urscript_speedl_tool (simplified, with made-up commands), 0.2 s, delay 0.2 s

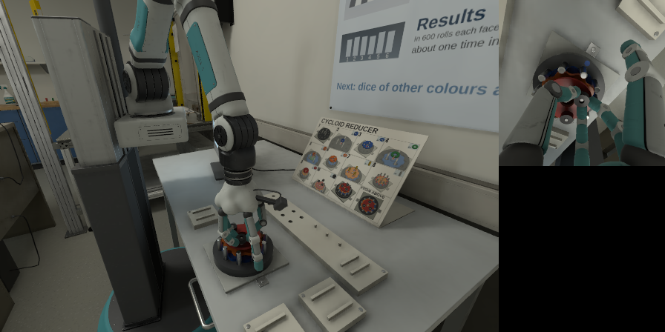R -29 351 433, 0 100 0, -100 0 -10, 18, tips 0 -17 145, 89 -29 145, 10 13 146, -10 14 146, -90 -29 145. Base. Camera 436, -1 37 93, 100 3 0

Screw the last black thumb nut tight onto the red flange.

speedl(in_tool([0.000, 0.000, 0.000, 0.01, -0.01, 1.22]), a=5)
rq_move(247)
set_thumb([0.000, -0.078, 0.043])
set_index([0.000, 0.000, 0.000])
set_middle([0.043, 0.058, 0.040])
set_ring([-0.042, 0.058, 0.040])
set_little([0.000, 0.000, 0.000])
set_base([0.000, 0.000, 0.00])
